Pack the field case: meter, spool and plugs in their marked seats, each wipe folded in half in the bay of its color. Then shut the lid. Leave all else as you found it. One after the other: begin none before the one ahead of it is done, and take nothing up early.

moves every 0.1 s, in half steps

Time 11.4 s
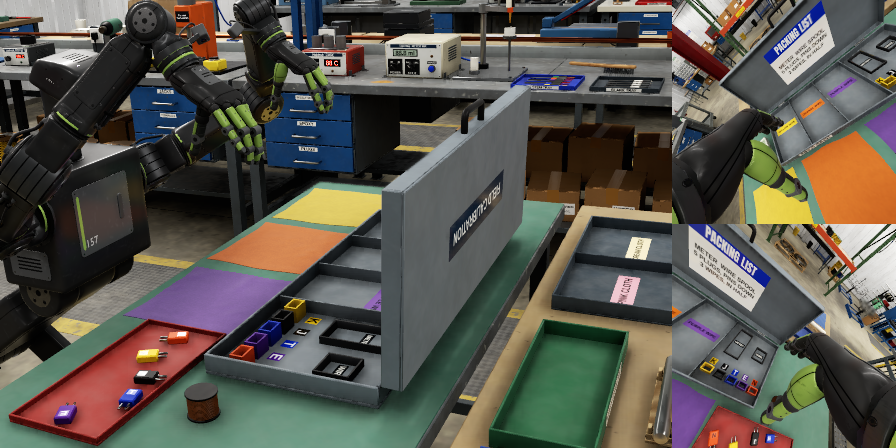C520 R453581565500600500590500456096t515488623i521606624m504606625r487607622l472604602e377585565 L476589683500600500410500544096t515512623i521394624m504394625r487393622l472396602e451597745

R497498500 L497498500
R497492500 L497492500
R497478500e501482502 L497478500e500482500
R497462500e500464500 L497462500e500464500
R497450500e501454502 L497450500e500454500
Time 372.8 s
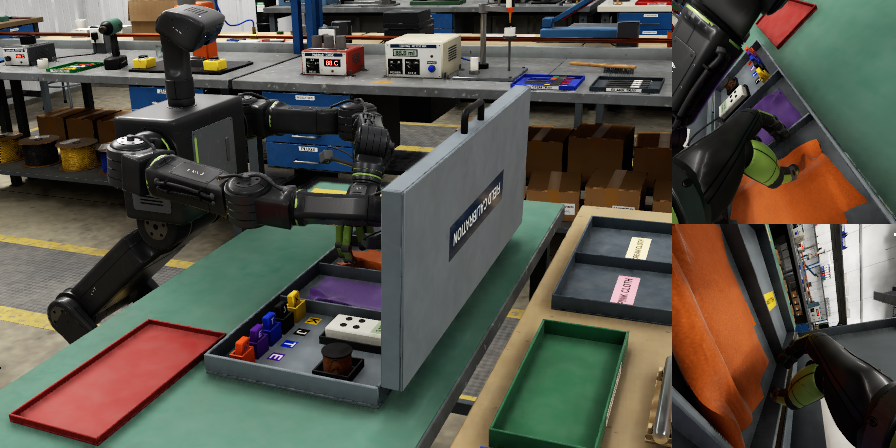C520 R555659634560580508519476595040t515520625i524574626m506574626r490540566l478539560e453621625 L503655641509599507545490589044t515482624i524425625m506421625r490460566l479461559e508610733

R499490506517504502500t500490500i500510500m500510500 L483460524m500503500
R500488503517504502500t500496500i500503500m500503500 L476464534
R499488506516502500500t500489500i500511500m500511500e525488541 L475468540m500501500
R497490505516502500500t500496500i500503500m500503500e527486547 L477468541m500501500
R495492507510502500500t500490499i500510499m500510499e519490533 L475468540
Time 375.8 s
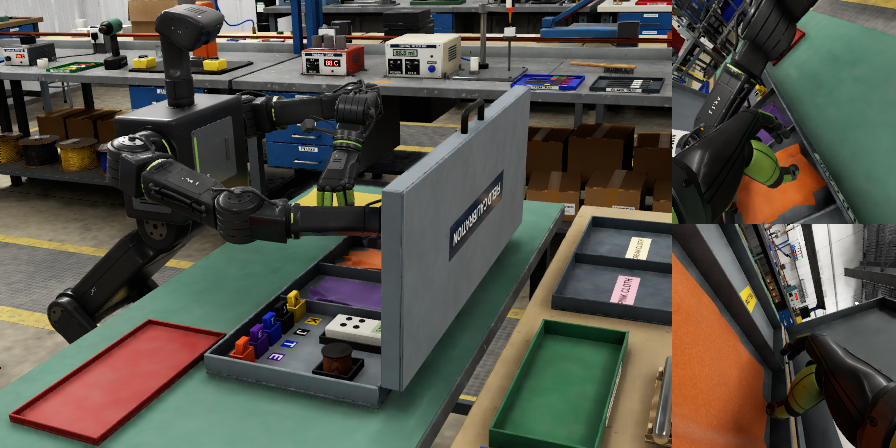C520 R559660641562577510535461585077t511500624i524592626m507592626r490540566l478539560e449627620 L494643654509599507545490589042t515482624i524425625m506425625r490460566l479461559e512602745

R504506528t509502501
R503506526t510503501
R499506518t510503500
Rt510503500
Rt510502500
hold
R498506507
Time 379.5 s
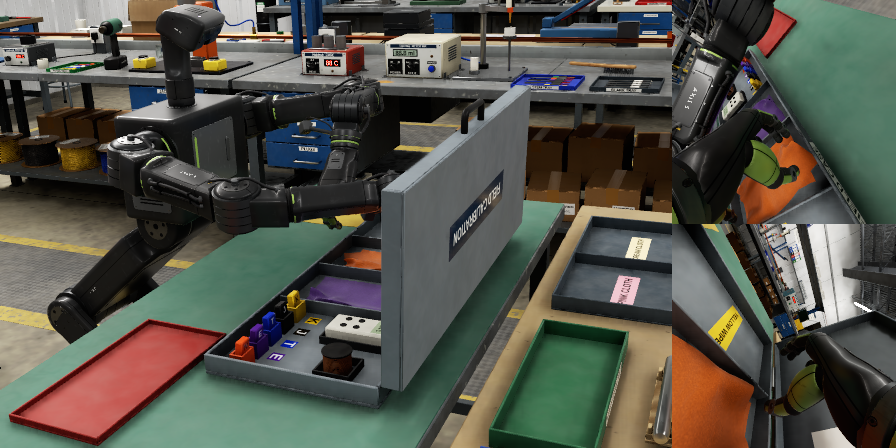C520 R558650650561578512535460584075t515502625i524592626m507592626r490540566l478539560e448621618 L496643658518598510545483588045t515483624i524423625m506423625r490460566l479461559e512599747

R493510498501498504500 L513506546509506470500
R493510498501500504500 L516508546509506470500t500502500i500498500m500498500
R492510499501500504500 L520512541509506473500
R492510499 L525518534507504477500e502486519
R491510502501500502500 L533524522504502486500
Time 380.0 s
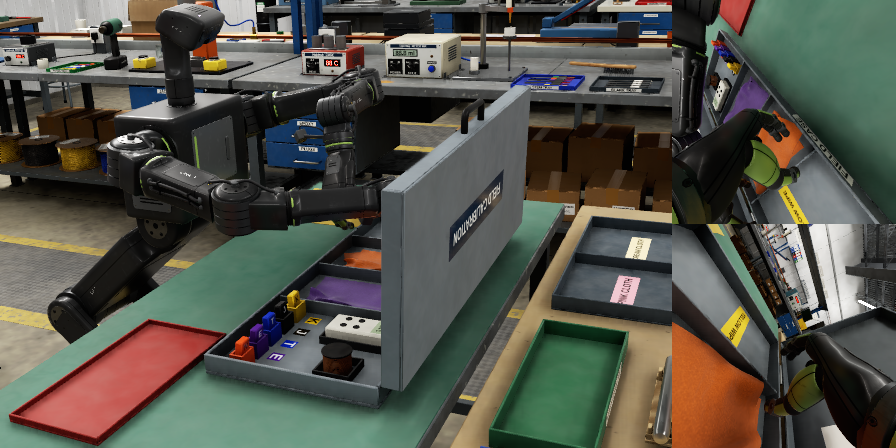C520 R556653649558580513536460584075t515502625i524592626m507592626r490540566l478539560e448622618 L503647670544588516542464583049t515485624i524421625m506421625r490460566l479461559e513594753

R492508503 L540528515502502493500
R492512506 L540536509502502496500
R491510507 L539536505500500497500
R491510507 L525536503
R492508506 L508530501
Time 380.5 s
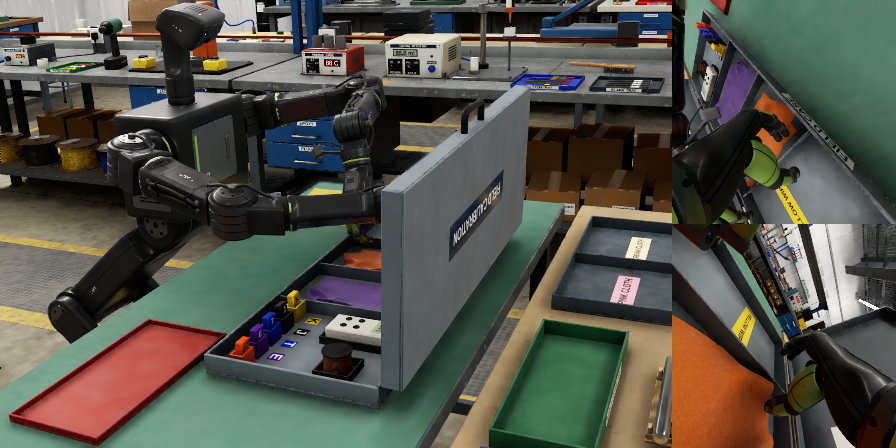C520 R555656650558580513536460584075t515502625i524592626m507592626r490540566l478539560e446624616 L513656671546587516542462583049t515485624i524421625m506421625r490460566l479461559e514600756

R492506506 L500524500
R494506502 L497516500
R496508501 L497510500
R497510502 L498508501
R497508502
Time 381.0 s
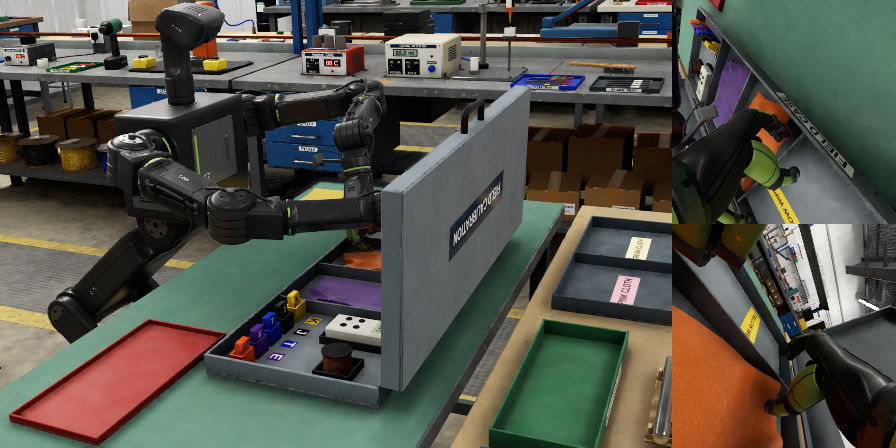C520 R554659651558580513536460584075t515502625i524592626m507592626r490540566l478539560e445625616 L513660671547587516542462583049t515485624i524422625m506421625r490460566l479461559e515602755

R498504501
R497504500 Li500498501
R498502497
R494502492t502499500
R493502488t502498500 Li501497500
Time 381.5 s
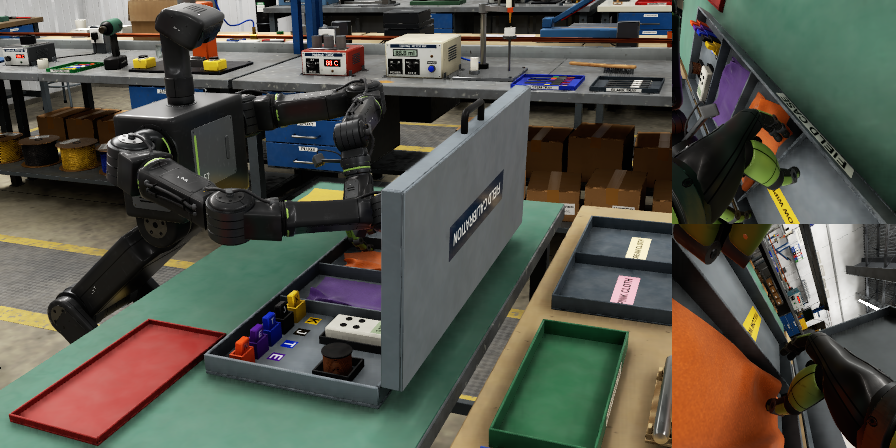C520 R553660650558580513536460584073t513504625i524592626m507592626r490540566l478539560e445626616 L513660671546587516542463583049t515485624i523422625m506421625r490460566l479461559e515602756

R492502486t503497500
R490502485 Li501496500
R490502485t503495499
R492502483t503495499
R495496491t503494499
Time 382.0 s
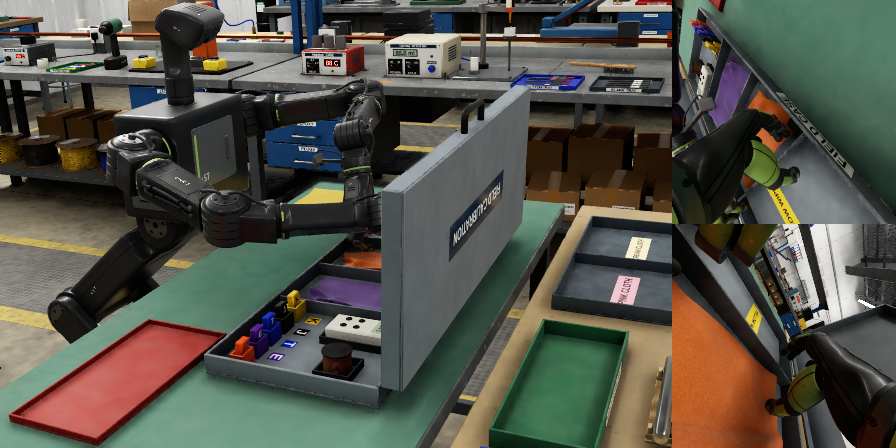C520 R551660646558580513536460584074t514503624i524592626m507592626r490540566l478539560e443626614 L513660671546587516542463583049t515485624i524422625m506421625r490460566l479461559e515602756

R497488500t503495500 Li500496501
R503480513t503496500
R508474527t501499500 Li501495501
R511478540t499502500
R511488540t498503501 Li501494500
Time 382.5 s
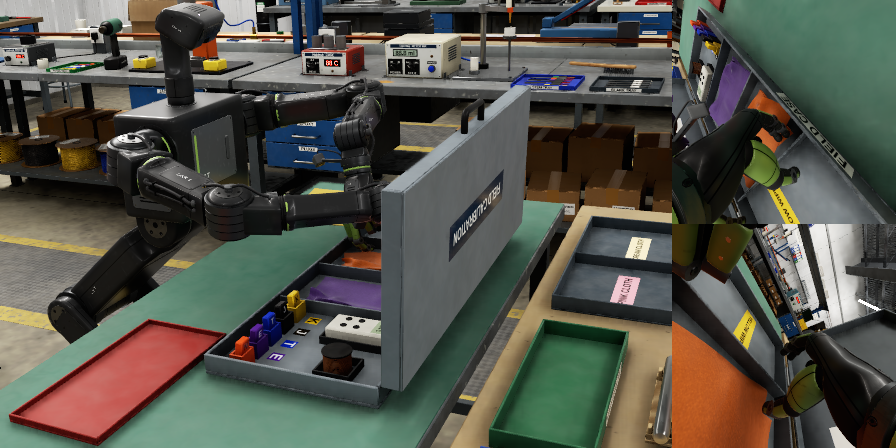C520 R553656651558580513536460584078t517499624i524592626m507592626r490540566l478539560e444623615 L513660671546587516542463583049t515485624i524422626m506421625r490460566l479461559e515602756

R507494525
R500496510t499502500
Li501494500
hold
R498498501
hold
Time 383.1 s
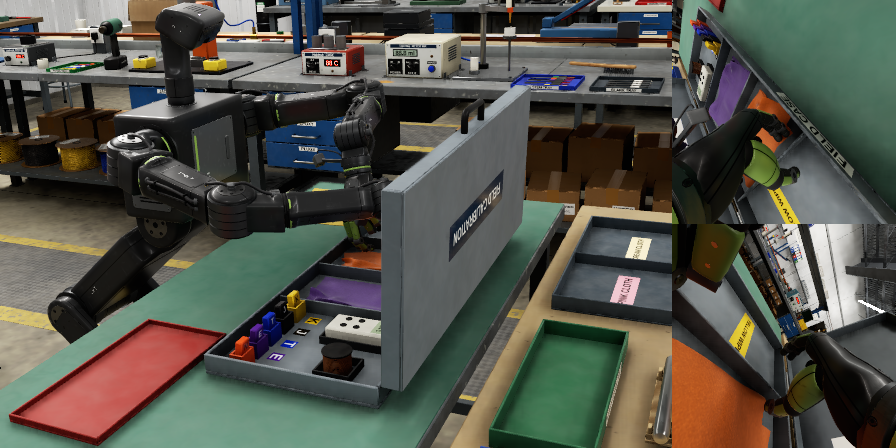C520 R554655654558580513536460584075t515502624i524592626m507592626r490540566l478539560e446623616 L513660671546587516542463583049t515485624i524421625m506421625r490460566l479461559e515602756

R502500503
R511506507499502498500 Li501494500
R513512510499504496500
R513514510499504496500
R512510508
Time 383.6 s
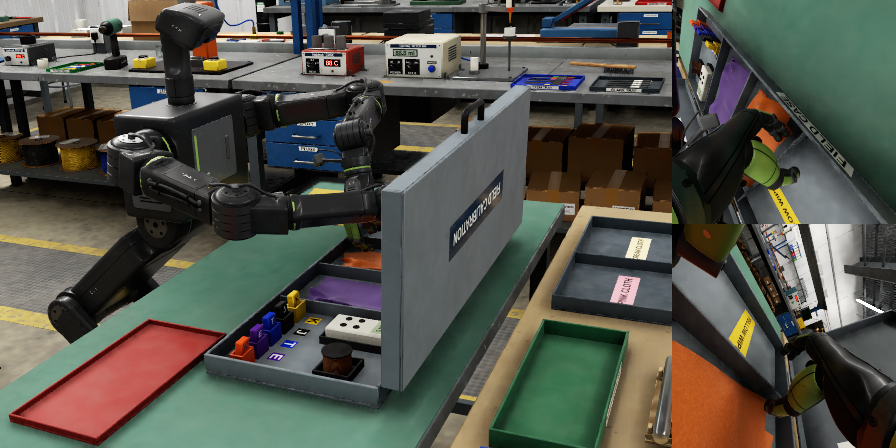C520 R556657655560579512537460584075t515502624i524592626m507592626r490540566l478539560e447624618 L513660671546587516542463583050t515485624i524421625m506421625r490460566l479461559e515602756

R507510505499502498500 Li501494501
R501512502
R498512501
R500508500
R500506497t501499500
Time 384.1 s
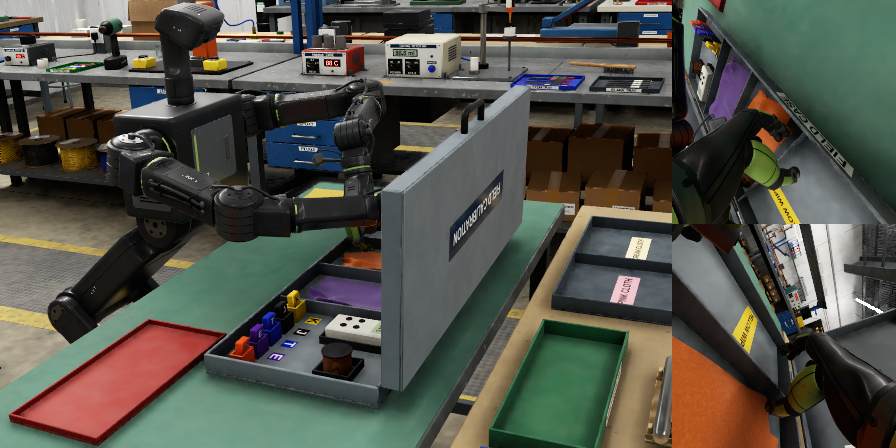C520 R558660656561579511538460584074t514503624i524592626m507592626r490540566l478539560e448626620 L513660671547587516542463583050t515485624i524421626m506421625r490460566l479461559e515602756

R502506496 Li501494500
R504506492
R506506488t502497501
R508504484t502496501
R508504484t503494500
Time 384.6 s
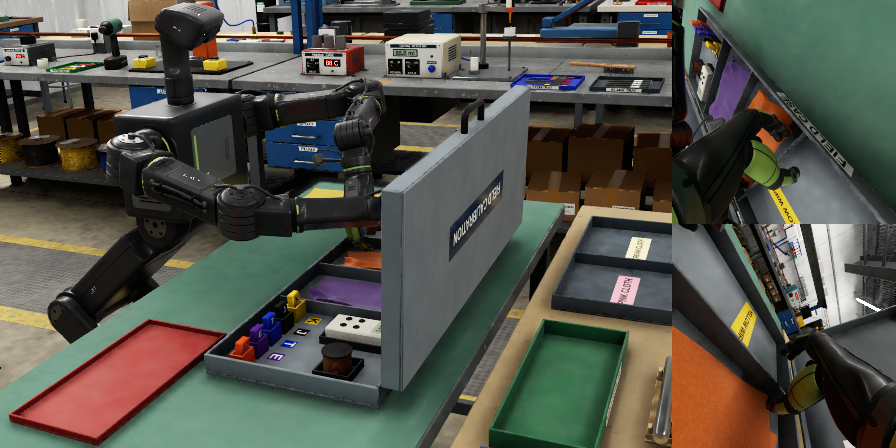C520 R560660654560579510538460584071t514506625i524592626m507592626r490540566l478539560e449626621 L513660671547587516542463583050t515485624i524420626m506421625r490460566l479461559e515602756

R508506484t503493499
R508506484t503492499
R508506484
R506506485t503491499
R506506485t503491499
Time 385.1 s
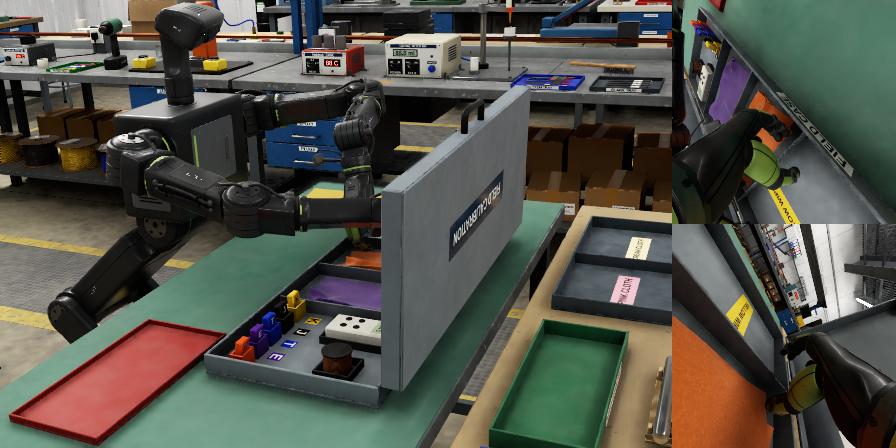C520 R562660650560579511537460584072t515505625i524592626m507592626r490540566l478539560e452626625 L513660671547587516542463583050t515485624i524420625m506421625r490460566l479461559e515602756

R504506486t503490499
hold
R498504494t503491499
R498498494t503491499
R496486495
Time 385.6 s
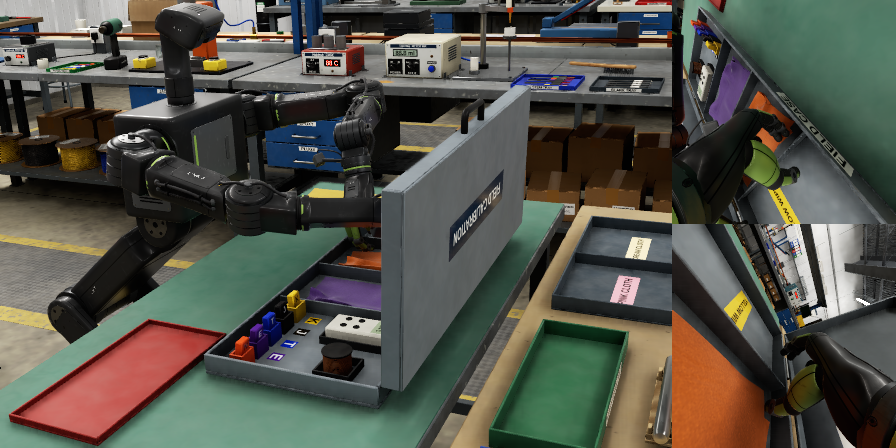C520 R563660649560579510538460584075t515502625i524592626m507592626r490540566l478539560e453625626 L513660671546587516542463583050t515485624i524420625m506421625r490460566l479461559e515602756

R493472501t503493499
R488462504t500500499
R481458502t498506501 Li500494500
R480464501t498507501
hold
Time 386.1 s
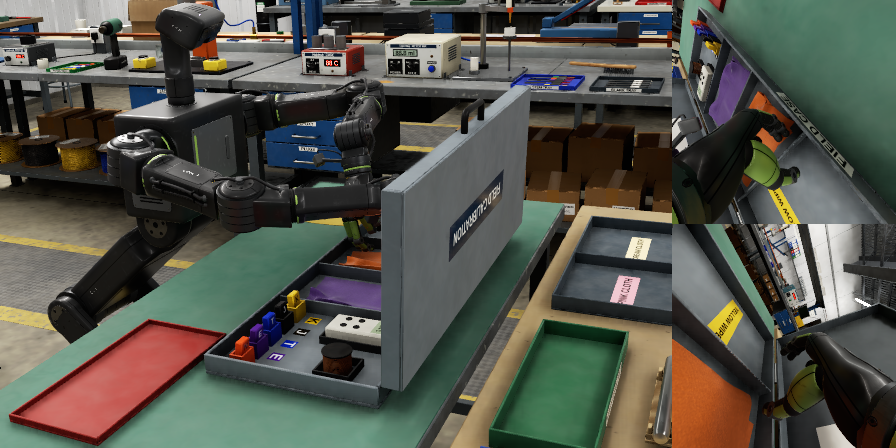C520 R560651649560579511538460584078t516499624i524592626m507592626r490540566l478539560e449621620 L513660671546587516542463583050t515485624i523420625m506421625r490460566l479461559e515602756

R496494501
Li501495500
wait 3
R499498498
hold
hold
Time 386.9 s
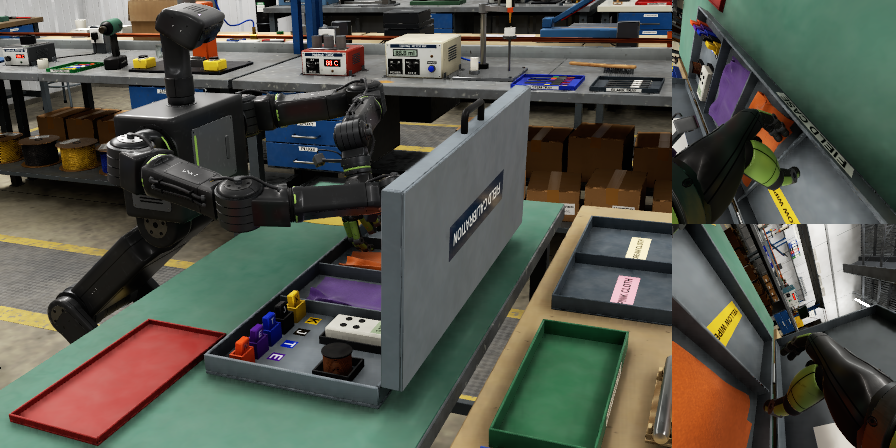C520 R559651649560579511538460584075t516501625i524592626m507592626r490540566l478539560e449621620 L513660671546587516542463583050t515485624i524421625m506421625r490460566l479461559e515602756

Li501496501
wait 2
R499502506
R499510511
R499520518
R499526521
R502526522
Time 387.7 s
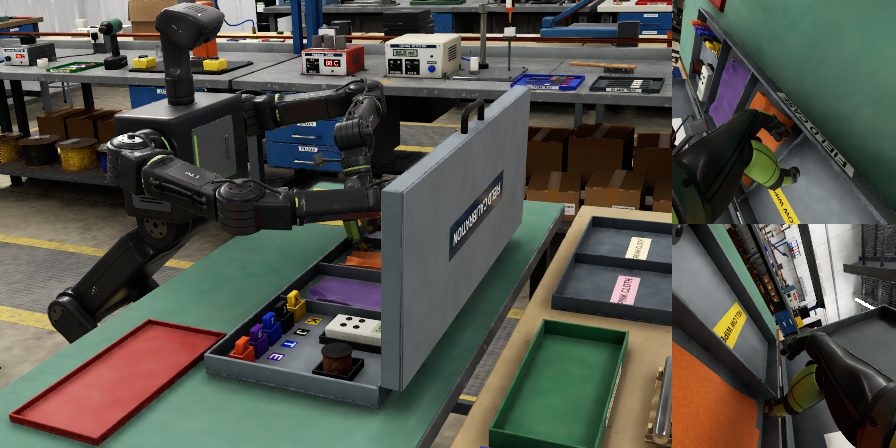C520 R560655652560579511538460584075t516501625i524592626m507592626r490540566l478539560e449623620 L513660671546587516542463583050t515485624i524421626m506421625r490460566l479461559e515602756

R501524517
R500520510
R498516504
R498510501
R497508500 Li502495500
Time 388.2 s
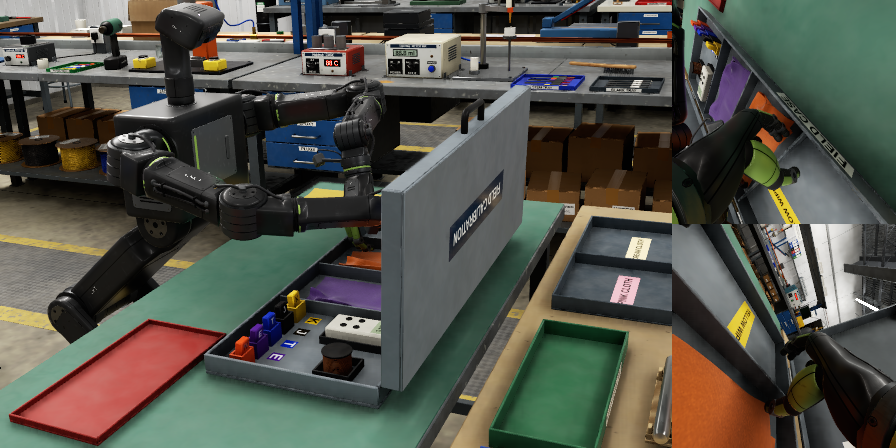C520 R560660654560579511538460584075t514502624i524592626m507592626r490540566l478539560e450626622 L513660671546587516542463583050t515485624i524421626m506421625r490460566l479461559e515602756

R499508498
R501508494
R501506492 Li501496500
R500506490t502497500
R500506487t503496500
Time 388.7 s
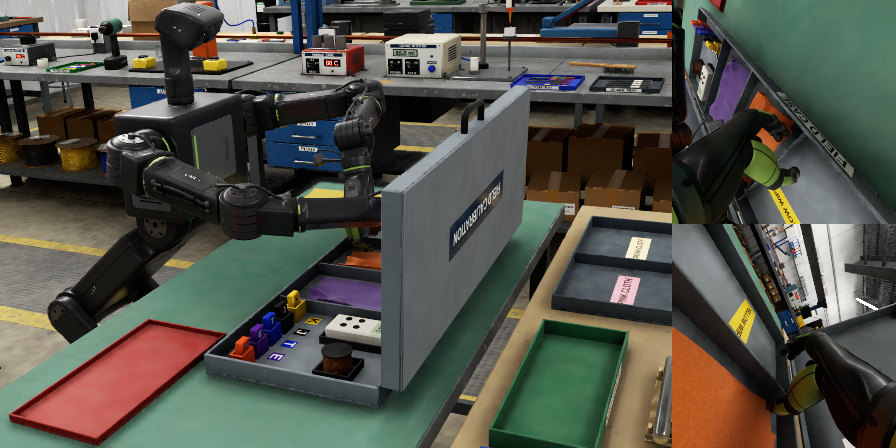C520 R560660653560579510538460584071t514505625i524592626m507592626r490540566l478539560e450626622 L513660671547587516542463583050t515485624i524420625m506421625r490460566l479461559e515602756

R500506484t503494500
R500506484t503493499
R500506484t503492499
R499506486t503491499
R499506486t503490499
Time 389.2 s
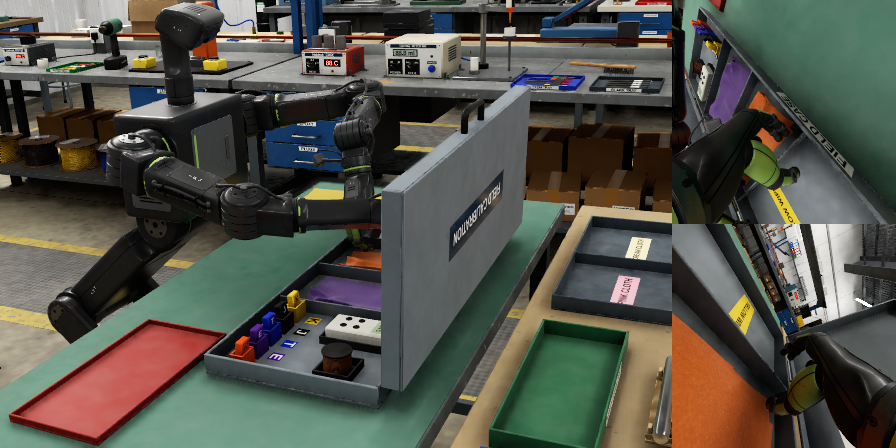C520 R561660650561579511537460584071t514506624i524592626m507592626r490540566l478539560e451626623 L513660671546587516542463583050t515485624i524420625m506421625r490460566l479461559e515602756

R499506486t503490499 Li501497500
R499506486t504489499
Rt504489499
R498506494t504489499 Li501497501
R498500497t504489499
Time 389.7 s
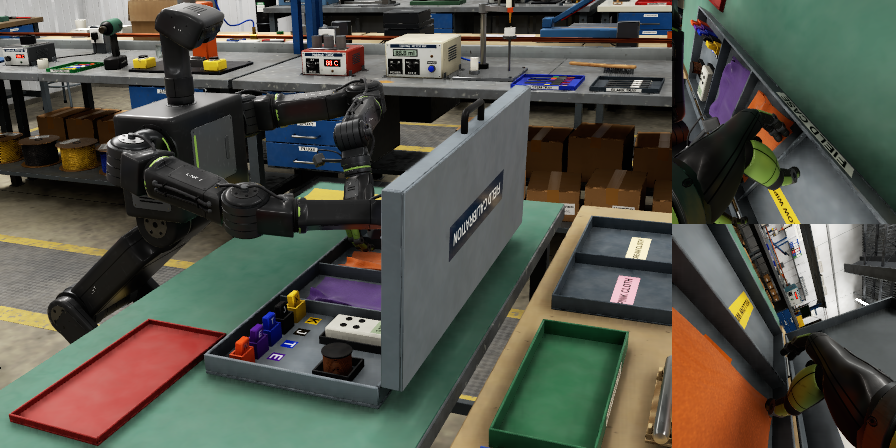C520 R561660648561579511537460584073t514503624i524592626m507592626r490540566l478539560e451626624 L513660671547587516542463583050t515485624i524420625m506421625r490460566l479461559e515602756

R496492495t504489499
R493478498
R491466502 Li500497500
R488458507t499503501
R483460508t497507501 Li500496500
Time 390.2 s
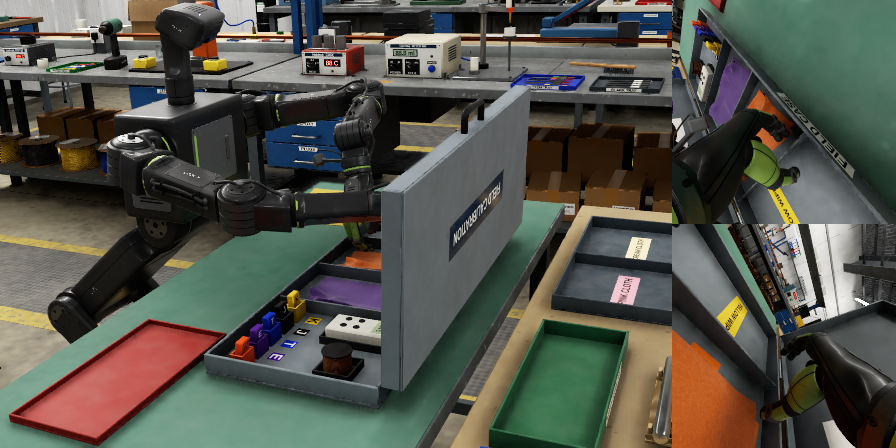C520 R560655648560579511538460584084t518493623i524592626m507592626r490540566l478539560e449623620 L513660671546587516542463583049t515485624i524421626m506421625r490460566l479461559e515602756

R487472506t497508501
hold
R497498502
hold
Li501496500
hold
R498504501
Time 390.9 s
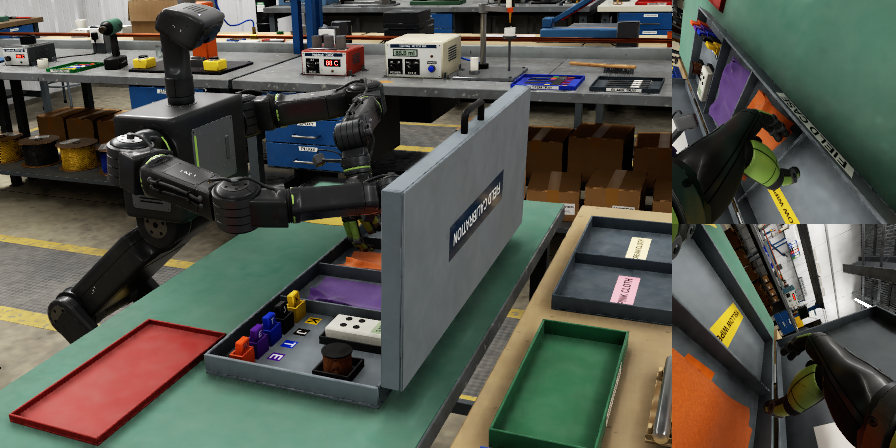C520 R558651649560579511538460584076t515501624i524592626m507592626r490540566l478539560e448621618 L513660671546587516542463583050t515485624i524421625m506421625r490460566l479461559e515602756

R500512503
R502520506
R502526506
R502528506 Li501496501
R501524504
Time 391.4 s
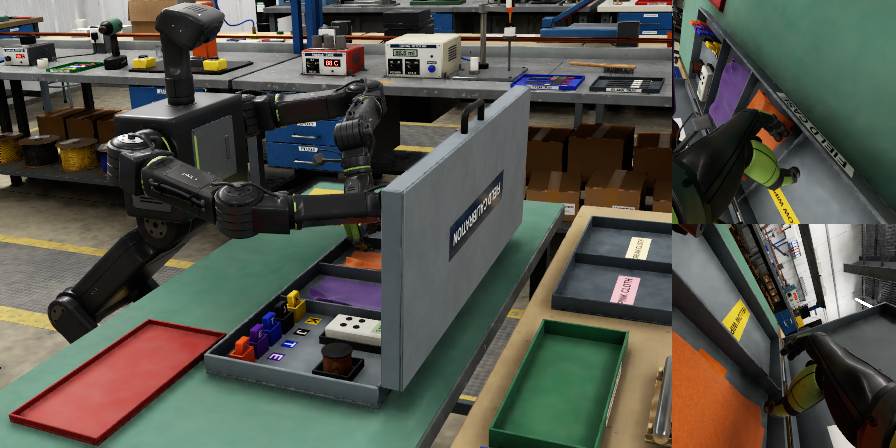C520 R559657649560579511538460584076t515501624i524592626m507592626r490540566l478539560e449624620 L513660671546587516542463583050t515485624i524421625m506421625r490460566l479461559e515602756

R498518504
R498514501
R497508500
R497508500
R500508497
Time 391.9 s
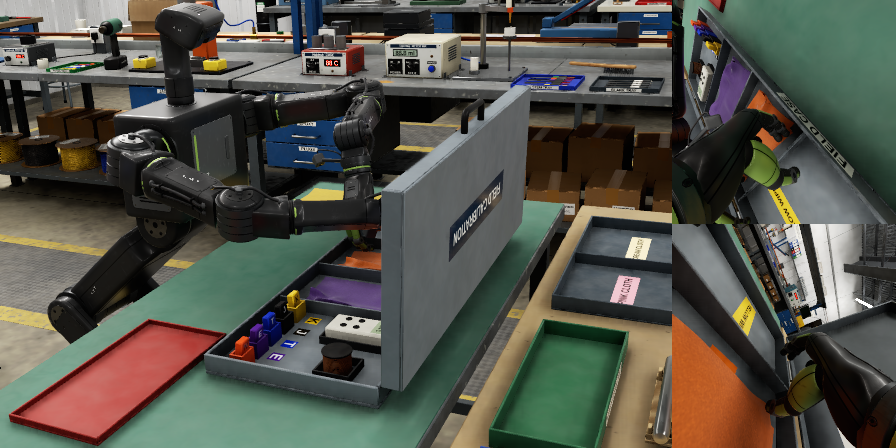C520 R559660650561579511537460584074t513503624i524592626m507592626r490540566l478539560e449626620 L513660671547587516542463583050t515485624i524421626m506421625r490460566l479461559e515602756

R502506496t502499500 Li501496500
R502506493t503498500
R503506490
R503506488t503496500
R503506488
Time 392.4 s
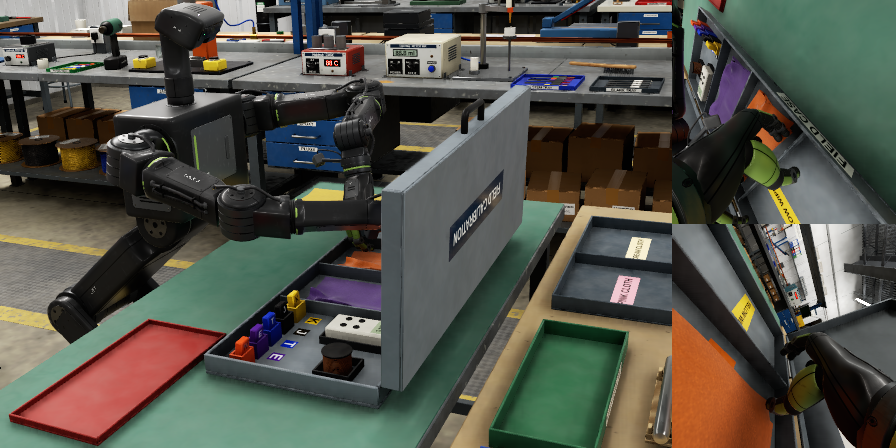C520 R560660648560579511538460584072t514505625i524592626m507592626r490540566l478539560e450626622 L513660671546587516542463583050t515485624i524421626m506421625r490460566l479461559e515602756

R503506488t503494500
R503506485t503493500 Li501496500
R503506485t503492499
R503506488t503490499
hold
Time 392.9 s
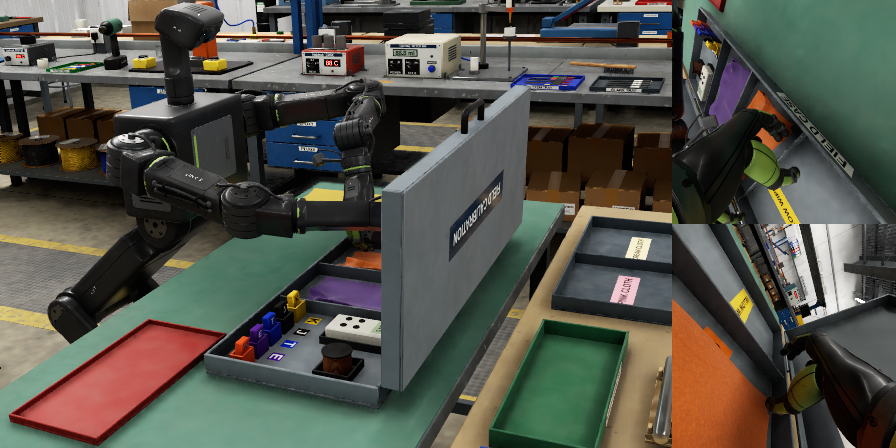C520 R561660645560579511538460584071t515506625i524592626m507592626r490540566l478539560e451626624 L513660671547587516542463583050t515485624i524420625m506421625r490460566l479461559e515602756

Rt502489499
R496500495
R496492495t502489499
R493480498
R491468505t502495499
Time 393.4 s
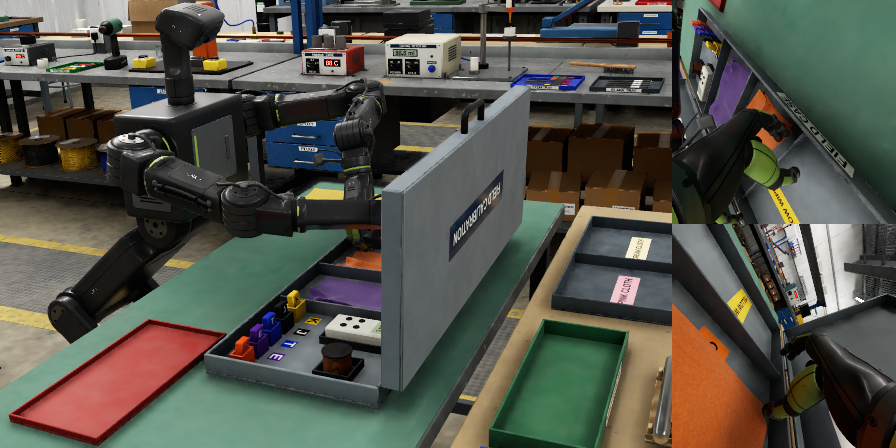C520 R561658644560579511538460584081t517495624i524592626m507592626r490540566l478539560e451625623 L513660671546587516542463583050t515485624i524421625m506421625r490460566l479461559e515602756

R487458510t499503500 Li501496500
R487458513t498507501
R490472510
hold
R497496502
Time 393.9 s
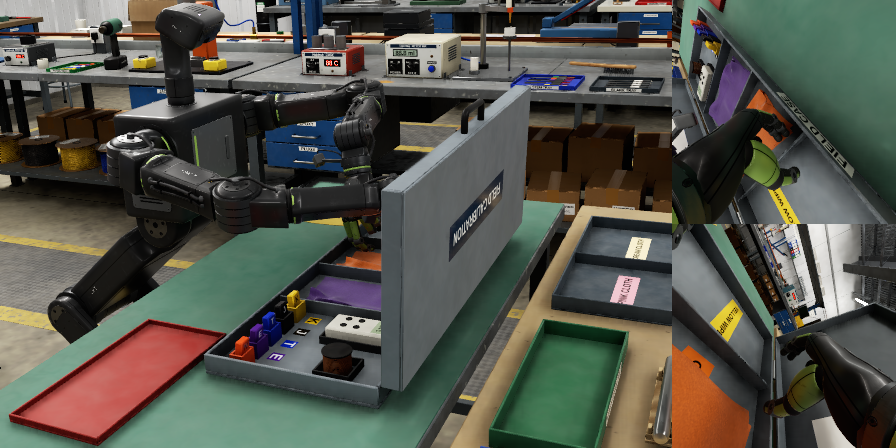C520 R559651647560579511538460584076t515501625i524592626m507592626r490540566l478539560e448621619 L513660671546587516542463583050t515485624i524421625m506421625r490460566l479461559e515602756

hold
hold
R497494502 L497496502
R495492504 L497486502i501496501
R492488503 L498474504
R489484506 L497464505i499501500
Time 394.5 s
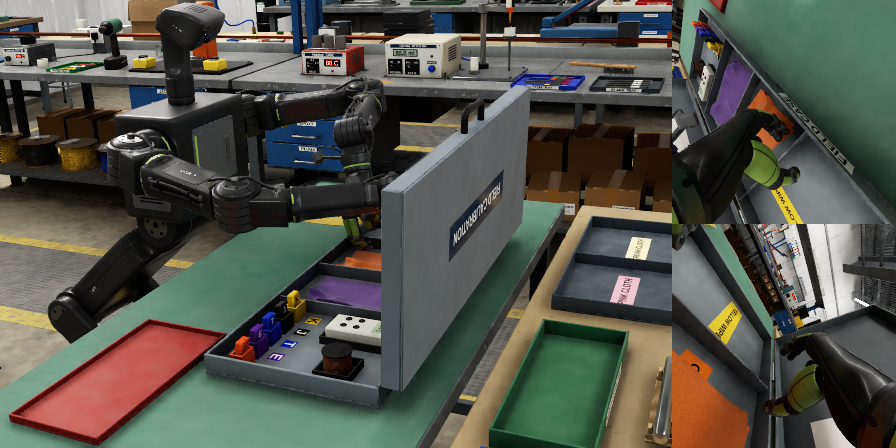C520 R558650647560579511538460584076t515501625i524592626m507592626r490540566l478539560e448620618 L513658671547587516542463583052t515485624i525417626m506421625r490460566l479461559e514601756

R482484509498500501500 L494462505i499504500
R473486514497500505500t500501500 L491462507500500503500t500502500i499502500m500499500e497478505
R456490522494498512500t500503500i500499500m500498500 L477470513496498508500
R441492532492498516500t500502500m500499500 L462478520494498512500t500503500i500498500m500497500
R429496539492498519500t500503500i500498500m500498500 L448486528492498519500
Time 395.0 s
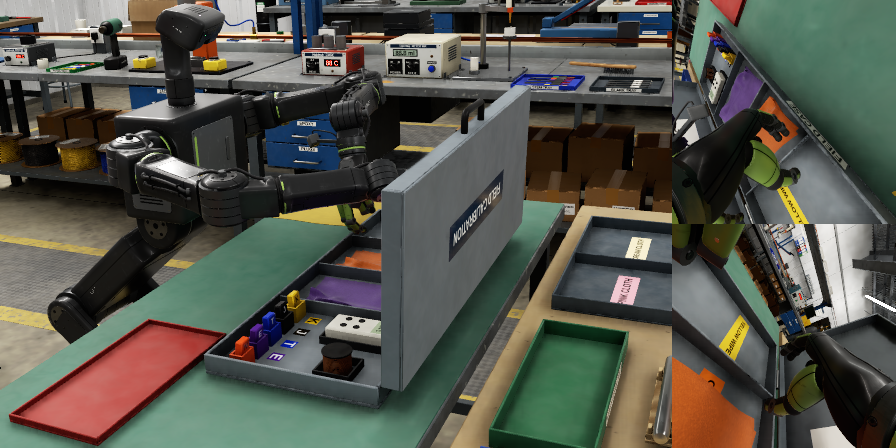C520 R549647652554584508540466585073t515503625i524591626m507591626r490540566l478539560e442614611 L508650674542590514543467584053t515487624i524419626m506419625r490460566l479461559e514597759

R423498541492498522500t499500500i500499500m500500499 L435492534490498523500t500504500i500497500m500496500
R423498541490498523500 L430496538490496526500
R423498541490498523500m500499500 L427496537490496526500t500504500i500496500m500496500e503514546
R423500541491496525500m500500501 L427496537488496527500e500514546
R423500541491496525500t500499500 L427496537488498527500t500504500i500496500m500496500
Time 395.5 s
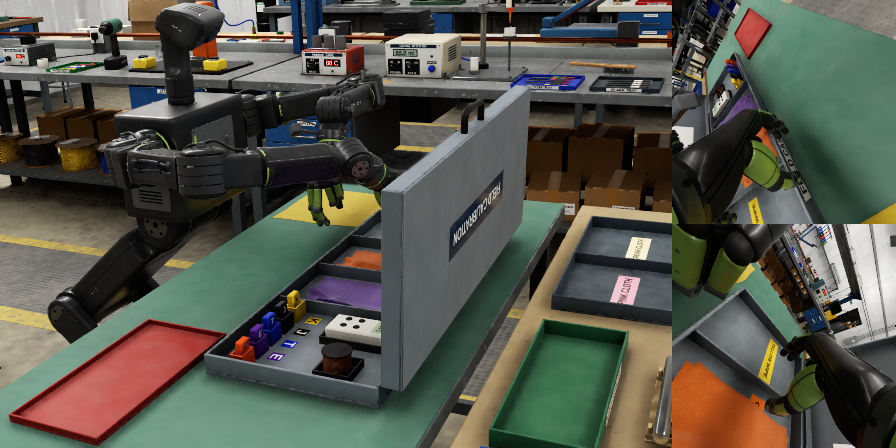C520 R528648662536593501543482588072t514503625i524590626m507590625r490540566l478539560e435600606 L489649683520598506546485588063t515492624i524414626m506414625r490460566l479461559e515601772

R423500541490498526500t501504500i500498500m500498500r500500499l501500499 L427498537490498526500
R426498541490498523500t501501500i500499500m500499500r500501500l501500500 L429498536490496526500t500503500i500497500m500497500
R438500534492498519500t501503500i500498500m500498499 L441498529492496522500
R453500525494498515500t500499500i500501500m500501500r500500501 L456498522494498515500
R474498513 L476500511497500510500
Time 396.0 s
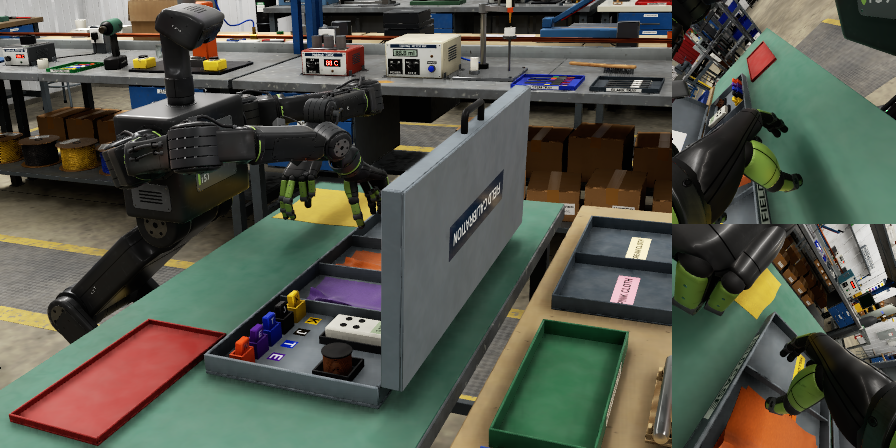C520 R511648670519598495544496590068t515505625i524588626m507588625r490540566l479539559e433590607 L473649690501600498545502589070t515495624i524411626m506411625r490460566l479461559e514606781

R489500506
hold
hold
hold
B498505500
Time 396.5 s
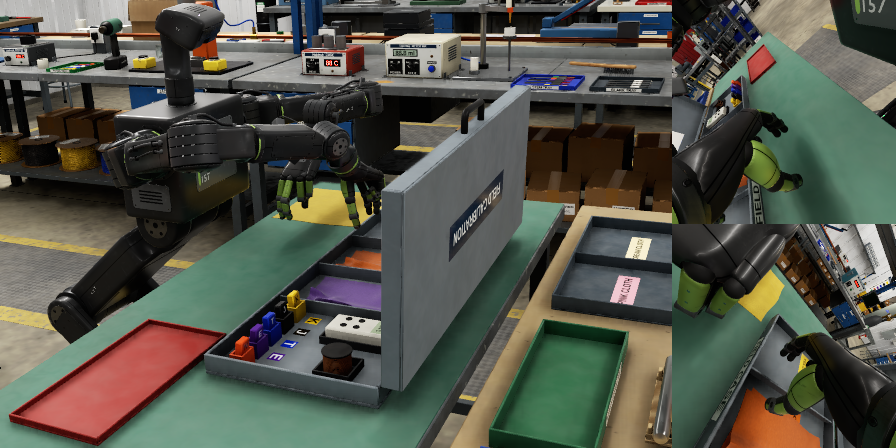C520 R509648672517598494544498590070t515504625i524590626m507590625r490540566l479539560e433589607 L471649691498600497545503589070t515495624i524411626m506410625r490460566l479461559e514607782

B494515500
B490528500
B486539500
B482548499
R501496504498500501500 L499498506 B479554499
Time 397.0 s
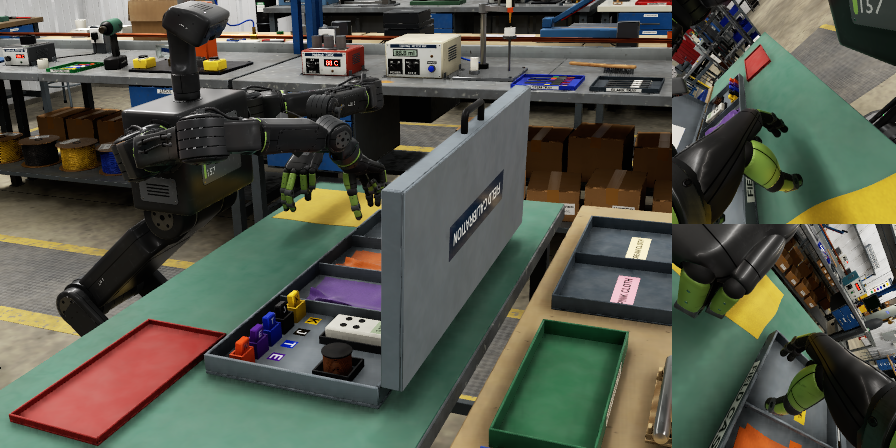C520 R511648688517598494544498590070t515504625i524590626m507590625r490540566l479539560e435589625 L473649708498600497545503589070t515495624i524411626m506410625r490460566l479461559e516607799

B478558499
B477560500
B477560500
R498500501 B478557500
B480552499
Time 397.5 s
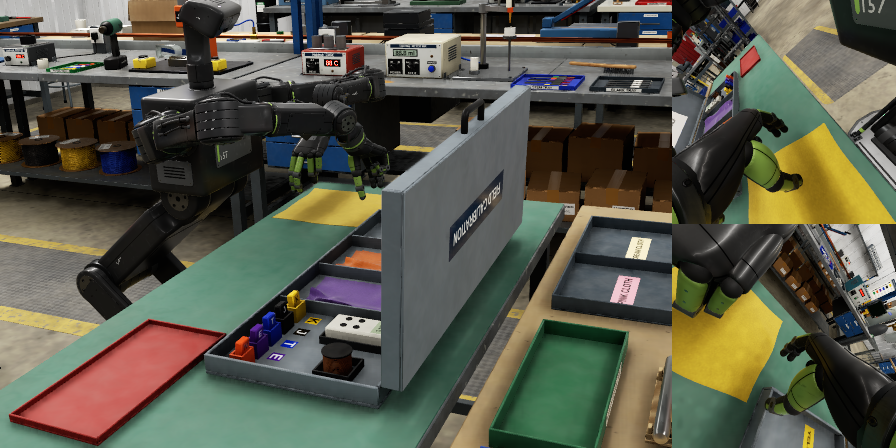C520 R514648722517598494544498590070t515504625i524590626m507590625r490540566l479539560e438589658 L476649742498600497545503589070t515495624i524411626m506410625r490460566l479461559e520607832

B483544499
B487534500
B492523500
B496511500
hold
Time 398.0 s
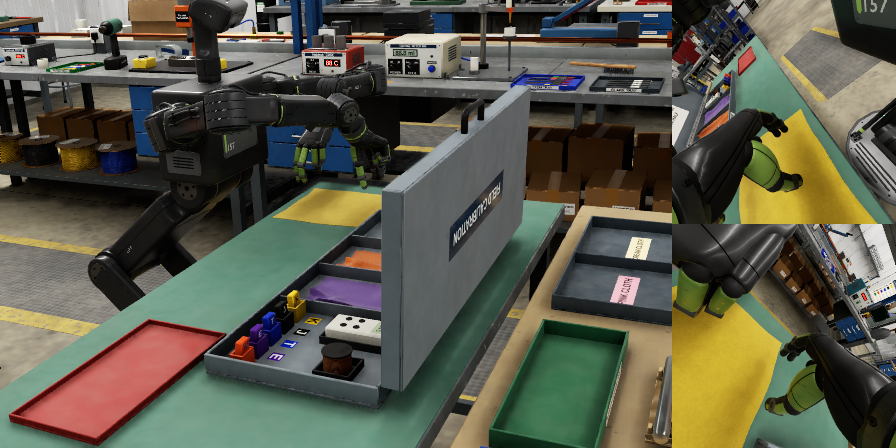C520 R516648739517598493544499590070t515504625i524590626m507590625r490540566l479539560e439589675 L478649759498600497545504589070t515495624i524411626m506410625r490460566l479461559e522607849

hold
hold
hold
hold
hold
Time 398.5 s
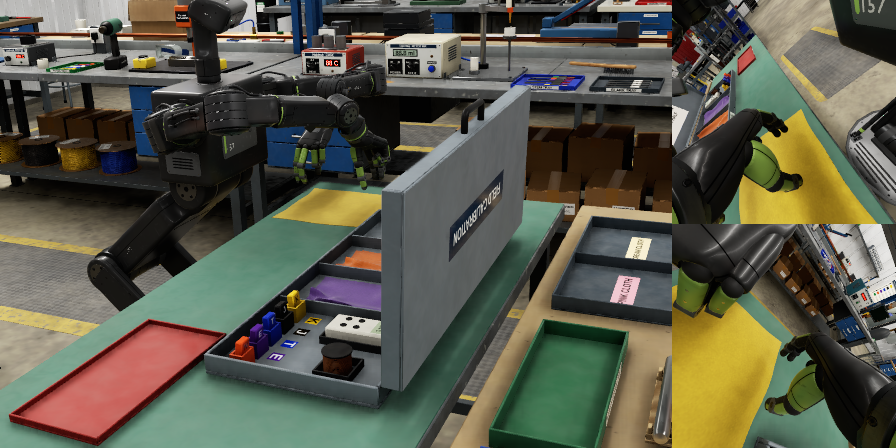C520 R515648739517598494544498590070t515504625i524590626m507590625r490540566l479539560e439589675 L478649759498600497545503589070t515495624i524411626m506410625r490460566l479461559e521607849

hold
hold
R498512501 L496512501
R497526502 L494526502500500497500
R497542502502502499500 L493542501501500494500
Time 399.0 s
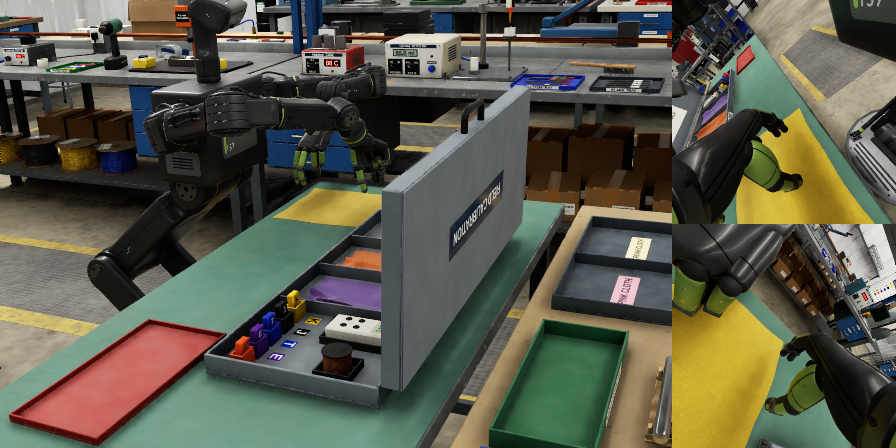C520 R515650739517598494544498590070t515504625i524590626m507590625r490540566l479539560e440590675 L477651759498600497545503589070t515495624i524411626m506410625r490460566l479461559e522609849

R498552504 L490552500501500494500
R497554502503502500500 L491550502501500494500
R497544502 L494542502
R498530501502500499500 L496530501
R500520503 L496520501499500498500
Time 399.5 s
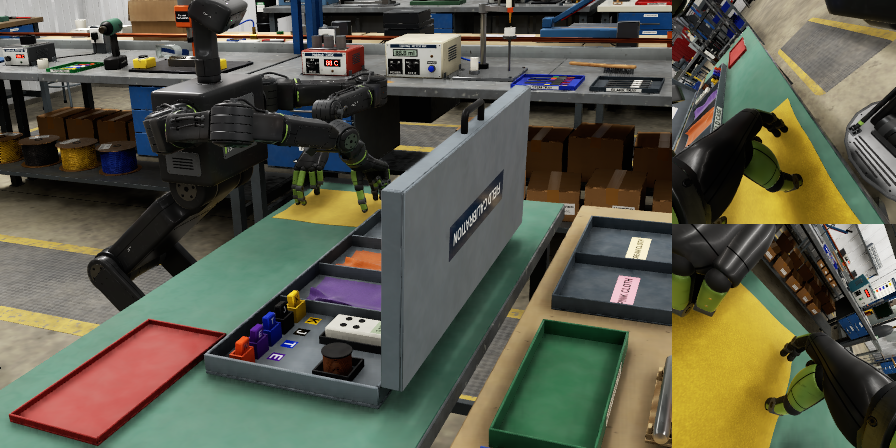C520 R515664739517598495545497589070t515504625i524590626m507590625r490540566l479539560e442596675 L476664759502600498545501589070t515495624i524411626m506410625r490460566l479461559e522615848

R500512500 L497510500
R497506500 L498506501
R497502500
Rt500499500 Lt500498500i500502500m500502500
R498500501t500504500i500498500m500497500r500500499l500500499 Lt501494500i500501500m500503500r500500499
